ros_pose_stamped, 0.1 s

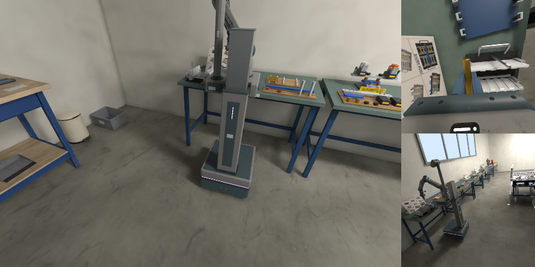R 487 168 192, 0 0 -100, -100 9 0, 15. Base. Camera -1295 -133 569, 78 26 -57, 31 -95 0
pose: {position: {x: 0.4867, y: 0.1681, z: 0.1919}, orientation: {x: 0.674, y: -0.739, z: 0.002, w: 0.001}}
gripper: {position: 0.0153}
base: {forward: 0.0000, left: 0.0000, turn_left: 0.000}

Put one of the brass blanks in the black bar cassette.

pose: {position: {x: 0.4673, y: 0.2181, z: 0.1838}, orientation: {x: 0.675, y: -0.738, z: 0.001, w: 0.000}}
gripper: {position: 0.0004}
base: {forward: 0.0001, left: 0.0001, turn_left: 0.000}
